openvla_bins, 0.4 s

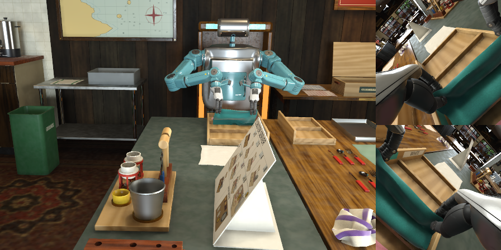R 177 -81 2029, -1 94 34, -1 34 -94, 0, tips 14 40 123, 21 53 125, 4 54 124. L 370 -72 2011, 0 94 34, 11 -34 93, 0, tips 16 -40 123, 21 -53 124, 4 -53 124. Base. Camera 601, 1 -96 -28

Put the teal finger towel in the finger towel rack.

127 143 115 131 128 128 0 128 128 128 128 128 128 128 128 128 127 143 117 129 128 128 0 128 128 128 128 128 128 128 128 128 128 128 128
